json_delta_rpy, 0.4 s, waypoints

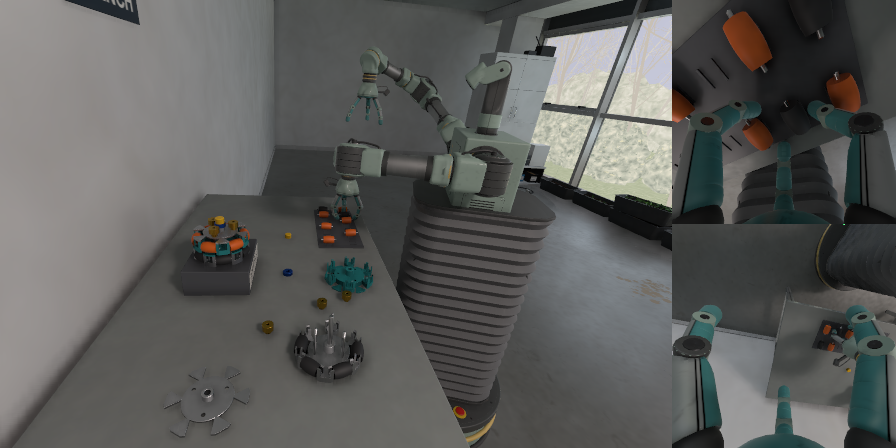R 450 -372 365, 0 0 -100, 0 100 0, 142, tips 0 -82 147, 71 41 147, -71 41 147. L 458 -66 27, 0 0 -100, 31 -95 0, 61, tips 0 39 147, 33 -19 146, -33 -19 146. Base. Camera 286 1110 513, 16 -90 -41, -98 -20 7

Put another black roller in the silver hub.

{"right": {"position": {"x": -0.3, "y": -0.2, "z": 0.1}}, "left": {"position": {"x": 0.2, "y": 0.0, "z": -0.6}, "rotation": {"roll": 0.0, "pitch": -0.1, "yaw": 0.0}, "grip": 0.37, "thumb": {"thumb_x": 0.0, "thumb_y": -5.0, "thumb_z": 0.0}, "index": {"index_x": -4.0, "index_y": 2.0, "index_z": 0.0}, "middle": {"middle_x": 4.0, "middle_y": 2.0, "middle_z": 0.0}}, "base": {"forward": 0.1, "left": -0.2, "turn_left": 0.0}}
